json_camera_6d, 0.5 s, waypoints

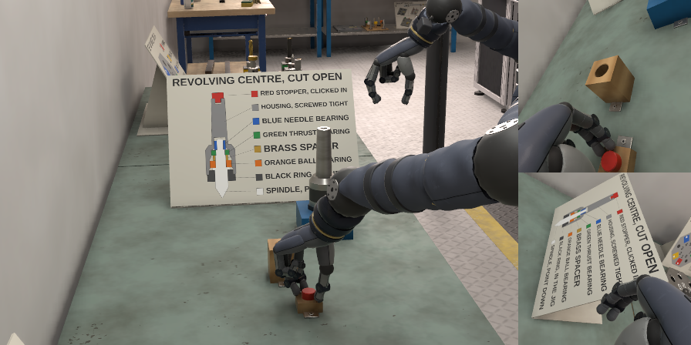R 288 -164 1759, 3 95 30, -92 -9 37, 47, tips 15 16 124, 24 78 126, 6 78 125, -10 40 66, -21 39 59. L 79 187 1292, 3 95 31, 68 21 -70, 26, tips 15 -25 124, 23 -65 125, 6 -66 125, -10 -40 66, -21 -39 60. Base. Camera 609, -3 -95 -31
{"right": {"position": [0.288, -0.164, 1.759], "rotation": [-0.385, 0.290, -0.876, -0.923, -0.091, 0.375], "gripper": 0.047, "thumb": [0.015, 0.016, 0.124], "index": [0.024, 0.078, 0.126], "middle": [0.006, 0.078, 0.125], "ring": [-0.010, 0.040, 0.066], "little": [-0.021, 0.039, 0.059]}, "left": {"position": [0.079, 0.187, 1.292], "rotation": [0.732, -0.232, 0.640, 0.680, 0.209, -0.702], "gripper": 0.026, "thumb": [0.015, -0.025, 0.124], "index": [0.023, -0.065, 0.125], "middle": [0.006, -0.066, 0.125], "ring": [-0.010, -0.040, 0.066], "little": [-0.021, -0.039, 0.060]}, "base": [0.000, 0.000, 0.000]}

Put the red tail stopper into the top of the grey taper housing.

{"right": {"position": [0.288, -0.164, 1.760], "rotation": [-0.384, 0.290, -0.876, -0.923, -0.091, 0.375], "gripper": 0.047, "thumb": [0.015, 0.016, 0.124], "index": [0.024, 0.078, 0.126], "middle": [0.006, 0.078, 0.125], "ring": [-0.010, 0.040, 0.066], "little": [-0.021, 0.039, 0.059]}, "left": {"position": [0.079, 0.187, 1.292], "rotation": [0.732, -0.232, 0.640, 0.681, 0.209, -0.702], "gripper": 0.023, "thumb": [0.015, -0.022, 0.124], "index": [0.023, -0.063, 0.125], "middle": [0.006, -0.059, 0.125], "ring": [-0.010, -0.040, 0.066], "little": [-0.022, -0.039, 0.059]}, "base": [0.000, 0.000, 0.000]}
